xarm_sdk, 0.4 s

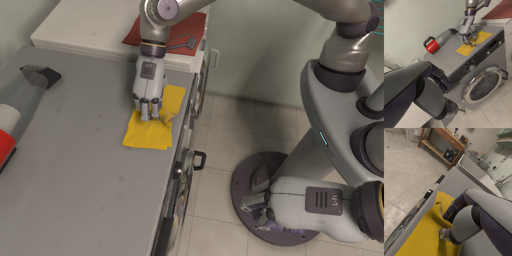R 639 21 17, 0 0 -100, 28 96 0, 23, tips 17 30 137, 24 68 138, 6 71 138, -11 30 88. L 434 349 147, 0 0 -100, -93 37 0, 40, tips 17 -23 137, 25 -80 138, 5 -80 138, -11 -31 88. Camera 607 453 574, -9 -55 -83, -100 8 5
right.set_servo_cartesian([638.9, 21.1, 17.3, -179.7, -0.1, 163.7])
right.set_gripper_position(189)
right.move_thumb(16.7, 29.6, 137.1)
right.move_index(23.9, 67.9, 138.2)
right.move_middle(5.5, 71.3, 137.6)
right.move_ring(-10.9, 30.5, 88.4)
left.set_servo_cartesian([434.0, 348.9, 147.5, -179.7, -0.2, -112.0])
left.set_gripper_position(325)
left.move_thumb(16.6, -23.0, 136.9)
left.move_index(25.1, -79.8, 137.9)
left.move_middle(5.5, -80.1, 137.6)
left.move_ring(-10.9, -30.5, 87.8)

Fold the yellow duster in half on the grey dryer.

right.set_servo_cartesian([638.2, 20.9, 13.4, -179.6, -0.3, 163.8])
right.set_gripper_position(64)
right.move_thumb(16.7, 36.6, 136.2)
right.move_index(22.5, 57.4, 138.1)
right.move_middle(5.5, 63.9, 137.5)
right.move_ring(-10.9, 31.2, 88.0)
left.set_servo_cartesian([434.1, 348.9, 147.4, -179.7, -0.2, -112.0])
left.set_gripper_position(327)
left.move_thumb(16.6, -22.4, 136.3)
left.move_index(25.0, -79.8, 138.0)
left.move_middle(5.5, -80.0, 137.4)
left.move_ring(-10.9, -30.5, 87.9)
